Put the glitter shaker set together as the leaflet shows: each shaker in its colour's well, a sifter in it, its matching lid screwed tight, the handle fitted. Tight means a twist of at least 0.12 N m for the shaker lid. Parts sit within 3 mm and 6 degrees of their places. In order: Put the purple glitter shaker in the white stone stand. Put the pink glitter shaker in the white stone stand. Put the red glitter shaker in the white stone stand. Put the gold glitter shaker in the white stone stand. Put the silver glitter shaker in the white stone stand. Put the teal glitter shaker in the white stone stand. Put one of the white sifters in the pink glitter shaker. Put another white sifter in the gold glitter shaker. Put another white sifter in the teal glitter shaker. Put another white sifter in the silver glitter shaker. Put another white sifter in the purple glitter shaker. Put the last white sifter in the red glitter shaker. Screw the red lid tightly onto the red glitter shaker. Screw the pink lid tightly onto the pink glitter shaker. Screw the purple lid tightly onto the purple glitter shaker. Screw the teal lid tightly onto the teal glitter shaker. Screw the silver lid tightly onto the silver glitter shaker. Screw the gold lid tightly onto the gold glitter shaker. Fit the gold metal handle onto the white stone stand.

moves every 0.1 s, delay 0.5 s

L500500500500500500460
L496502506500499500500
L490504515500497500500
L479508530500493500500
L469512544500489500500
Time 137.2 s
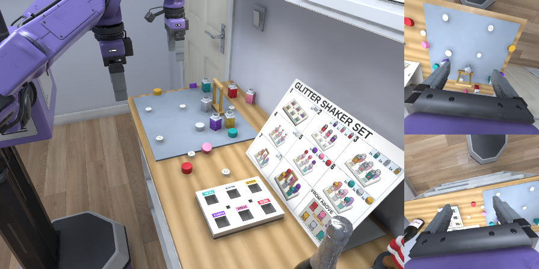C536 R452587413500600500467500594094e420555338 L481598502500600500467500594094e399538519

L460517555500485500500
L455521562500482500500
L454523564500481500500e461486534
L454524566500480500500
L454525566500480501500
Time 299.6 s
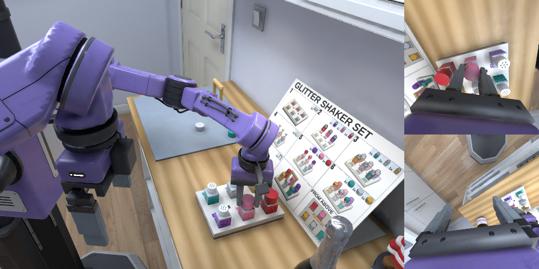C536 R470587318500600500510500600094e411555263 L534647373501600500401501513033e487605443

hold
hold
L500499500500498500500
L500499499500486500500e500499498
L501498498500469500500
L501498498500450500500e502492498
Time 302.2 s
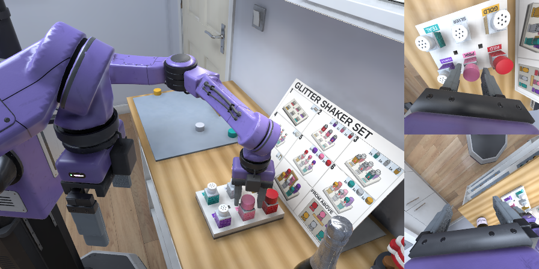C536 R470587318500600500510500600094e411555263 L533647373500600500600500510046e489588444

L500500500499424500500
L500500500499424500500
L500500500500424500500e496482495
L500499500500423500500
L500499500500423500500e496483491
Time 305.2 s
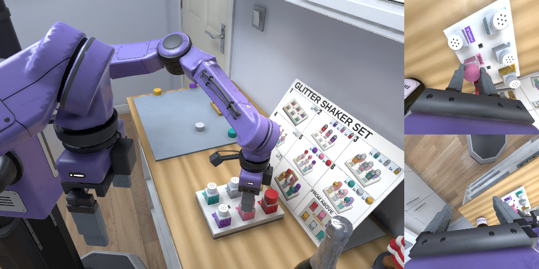C536 R470587318500600500510500600094e411555263 L533647372500600499547501588033e488575442

L500500500500577500500
L500500500500576500500e501516501
L500500500500576500500
Re501500500 L500500501500576500500e500518501
L500500501500577500500
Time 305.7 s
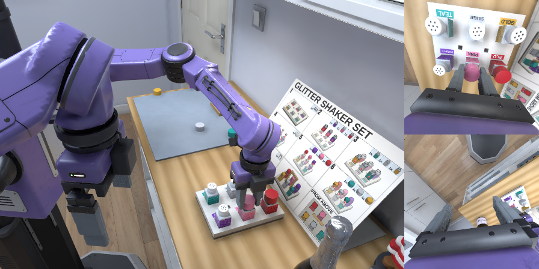C536 R470587318500600500510500600094e411555263 L533648373499600500600501503033e489583443

L500501501500577500500e500516501
L500501501500576500500
L500501501500576500500e499517501
L500501501500576500500
L500500501500577500500e499518499
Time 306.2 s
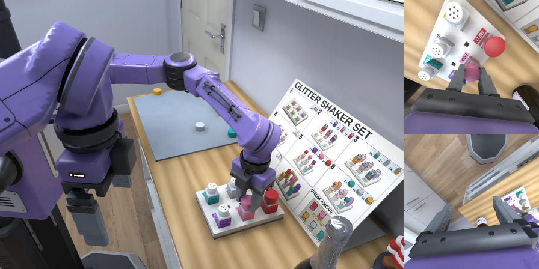C536 R470587318500600500510500600094e411555263 L533648373499600501553501415033e489589443

L501500500500577500500
L500500500500577500500e498517498
L500501500500575500500e498518496
L500501500500570500500
L500501500500561499500e496521496
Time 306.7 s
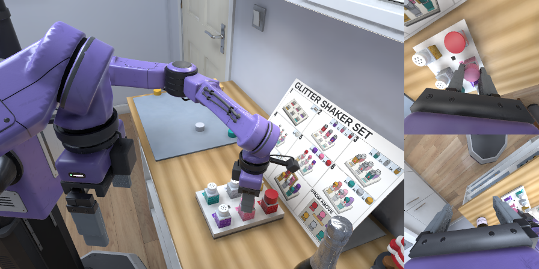C536 R470587318500600500510500600094e411555263 L534648373500600501453501412033e489595444

L500501501500543499500e496520496
L500501501500525499500
hold
hold
hold
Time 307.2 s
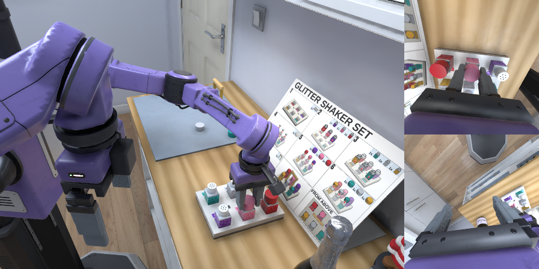C536 R470587318500600500510500600094e411555263 L534648373500600500400500491033e488602443

hold
L501501500500501500515
L501501500500501500513
hold
hold
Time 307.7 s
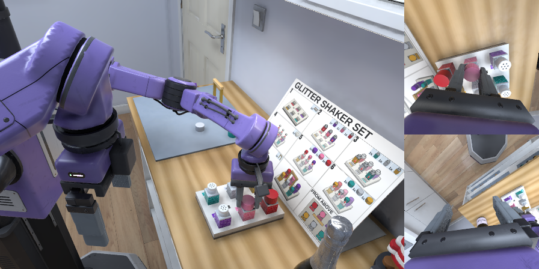C536 R470587318500600500510500600094e411555263 L534648373501600500401501512034e487605442

L499494500
L500485501
L499477507500497500509
L497473517501493500500
L492473534501487501500e504488534
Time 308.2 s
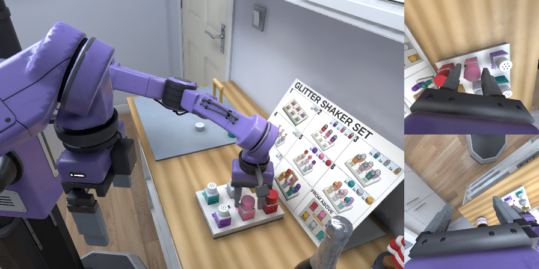C536 R470587318500600500510500600094e411555263 L534648373501600500401501513047e487606442

L487473553501479502500e501487554
L484476569501473502500e497486568
L483480579501468503500e490483577
L482485583501465503500e484483576
L482489585501463504500e476484576
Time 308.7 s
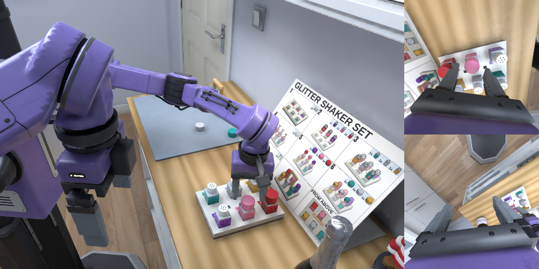C536 R470587318500600500510500600094e411555263 L533641377501600500400501507056e488601447

L481491585501461504500e468484575
L480493586501460504500e462484571
L479494587500458504500e455486568
L479495587500458504500e450490562
L480497587499457504500
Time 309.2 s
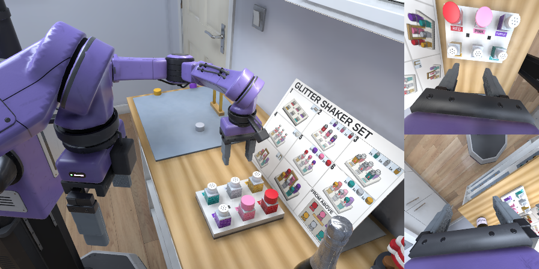C536 R470587318500600500510500600094e411556263 L527633406499600501406499466056e484596476

L480499587499456504500
L481502588499456504500
L480503588499455503500
L480505589498455503500
L479505588498455503500
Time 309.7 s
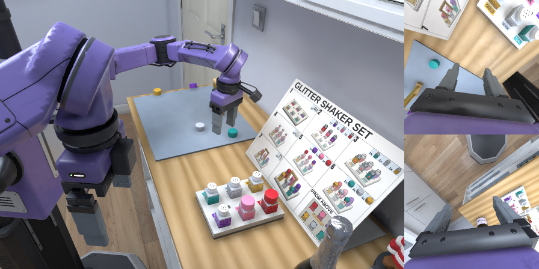C536 R470587318500600500510500600094e411556263 L520630440495600498439495421056e467591502

L480506587498456502500
L481506586498456502500
L482509586498457501500
L481511585498457501500
L481514584498458501500
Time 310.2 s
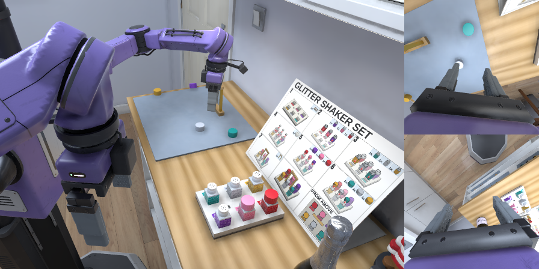C536 R470587318500600500510500600094e411555263 L512632475494599492495491401056e442588518

L481517584498459500500e468496501
L483519584498461500500e475496500
L485521583498462499500e484496500
L487523583499463499500
L487524584499464499500
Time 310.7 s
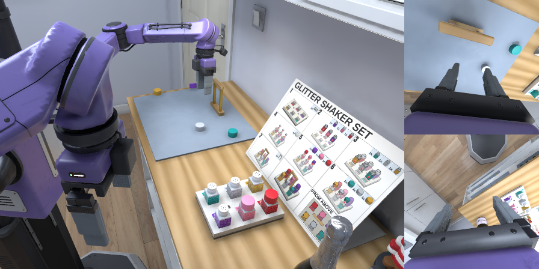C536 R470587318500600500510500600094e411555263 L505635509499599486552488415056e422588523

L486524582499467499500
L487523576499470498500
L488521564500475498500
L490516549501482499500
L493510533501488499500
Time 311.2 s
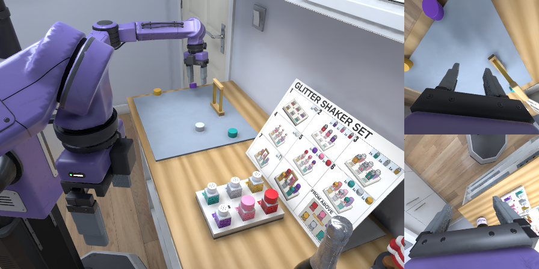C536 R470587318500600500510500600094e411556263 L499644542507598484588486454056e416587523

L496505518
hold
hold
hold
hold
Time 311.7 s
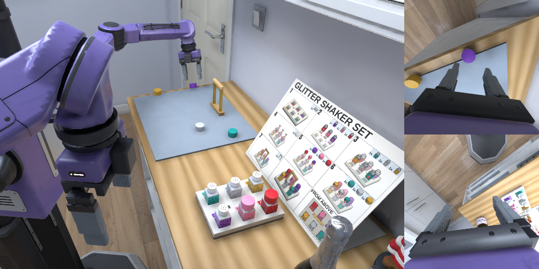C536 R470587318500600500510500600094e411556263 L494651566514598486598484485056e421588523

L501511500501503501500
L501522500502505501500
L501529499
L501528499
L501519500
L500510500
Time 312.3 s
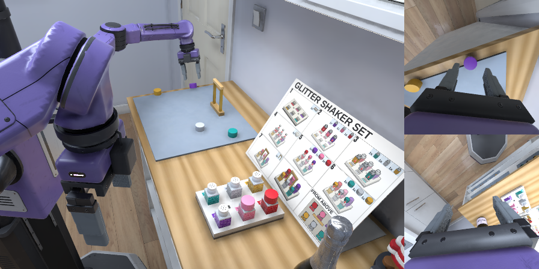C536 R470587318500600500510500600094e411555263 L493652568515598487598483487056e422588523

hold
L500501499500500500460
L500500499500500500460
L500500500500500500460
L500500500500500500490
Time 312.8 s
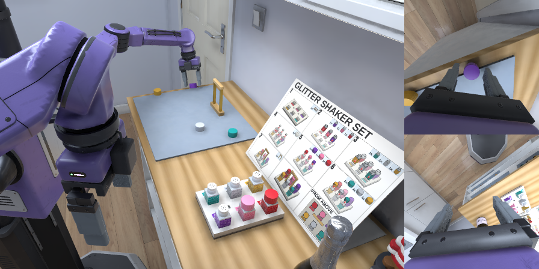C536 R470587318500600500510500600094e411555263 L494662568513598487597485483056e424590522

L500500500500500500490
L500500500500500500490
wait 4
L501493495500498500500
L502487488500495500500
L505479471501489500500
L506476453502483501500
L509476435502476502500e466488499
L510478424502472502500e471486498
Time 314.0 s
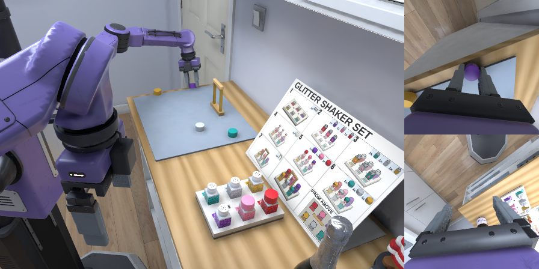C536 R470587318500600500510500600094e411555263 L494662568513598488597485483033e424590522

L508481418502469503500
L507483416501467503500
L509484417501465503500
L513484419501464503500
L515485419501463504500
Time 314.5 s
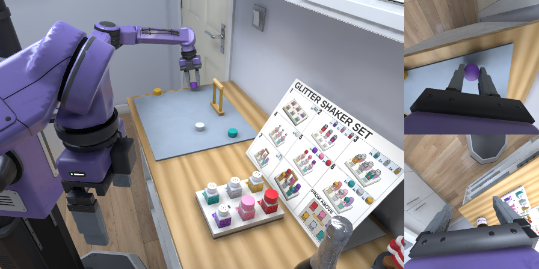C536 R470587318500600500510500600094e411555263 L496654553515599493599486502033e412586523

L514485419501462504500
L510486418501461505500
L506486418500460505500
L504488417500459505500
L505490415499459504500
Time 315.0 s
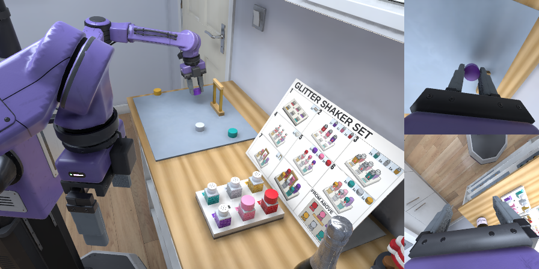C536 R470587318500600500510500600094e411555263 L500647521512599502588488546033e412583522

L506492413499459504500
L508493413498459504500
L509492413498458504500e568518473
L510492413497458504500
L510493413497458504500
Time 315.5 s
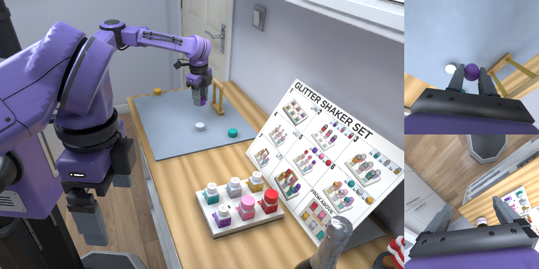C536 R470587318500600500510500600094e411555263 L503642488503600507552492585033e429588522

L510496413497459503500
L510497412496459503500e555499455
L511498412496460502500e550500452
L511498413495460502500e544500451
L511498414495461501500e540497448
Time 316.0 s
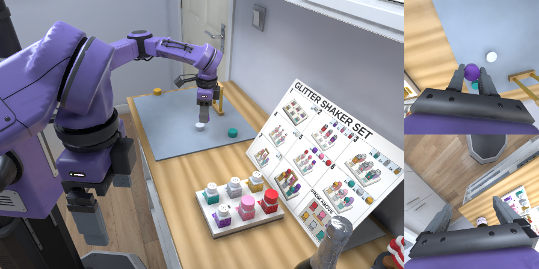C536 R470587318500600500510500600094e411555263 L507639453494600504499496600033e456594511

L511499414495462500500e535496447
L511501414495463500500e532497442
L512502413495464499500e528489440
Re500499500 L513503414495466499500e523475439
L513503420496469498500e517464440
